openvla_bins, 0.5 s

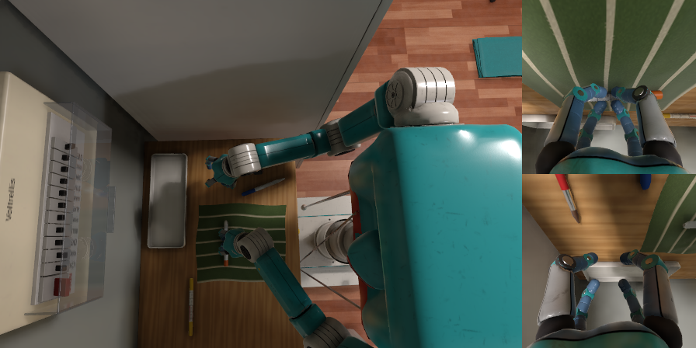R -130 2 1027, -42 17 89, -64 64 -42, 46, tips 0 -30 124, 30 0 123, 0 30 123, -30 0 123. L -106 210 1071, -44 14 89, 63 75 19, 14, tips 0 14 122, 13 0 122, 0 -14 122, -13 0 122. Base. Camera 1111, 0 -18 -98

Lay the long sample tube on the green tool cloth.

128 128 128 128 128 128 93 128 128 128 128 128 128 128 128 128 128 128 128 128 127 126 128 128 128 57 128 137 130 140 128 131 127 115 132 117 128 131 128 128 128
